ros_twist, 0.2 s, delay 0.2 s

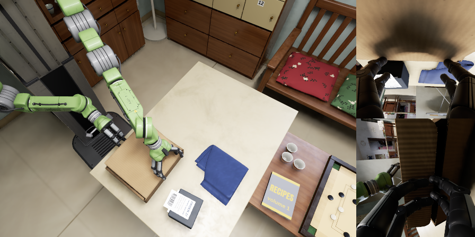R 488 8 139, 91 9 -41, -41 -4 -91, 2, tips 18 17 134, 18 35 147, -18 39 148, -18 25 127. L 720 83 104, 43 4 -90, -11 99 -1, 112, tips 17 63 147, 18 -65 147, -18 -63 147, -18 63 147. Base. Camera 960 -90 995, -36 36 -86, 73 68 -2

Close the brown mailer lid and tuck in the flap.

right_twist: {linear: {x: 0.000, y: 0.000, z: 0.000}, angular: {x: 0.00, y: 0.00, z: 0.00}}
right_gripper: {position: 0.021}
right_thumb: {thumb_x: 0.000, thumb_y: 0.000, thumb_z: 0.000}
right_index: {index_x: 0.000, index_y: 0.036, index_z: -0.002}
right_middle: {middle_x: 0.000, middle_y: 0.008, middle_z: -0.001}
right_ring: {ring_x: 0.000, ring_y: 0.000, ring_z: 0.000}
left_twist: {linear: {x: 0.000, y: 0.000, z: 0.000}, angular: {x: 0.00, y: 0.00, z: 0.00}}
left_gripper: {position: 0.110}
left_thumb: {thumb_x: 0.000, thumb_y: 0.000, thumb_z: 0.000}
left_index: {index_x: 0.000, index_y: 0.000, index_z: 0.000}
left_middle: {middle_x: 0.000, middle_y: 0.000, middle_z: 0.000}
left_ring: {ring_x: 0.000, ring_y: 0.000, ring_z: 0.000}
cmd_vel: {linear: {x: 0.000, y: 0.000}, angular: {z: 0.00}}
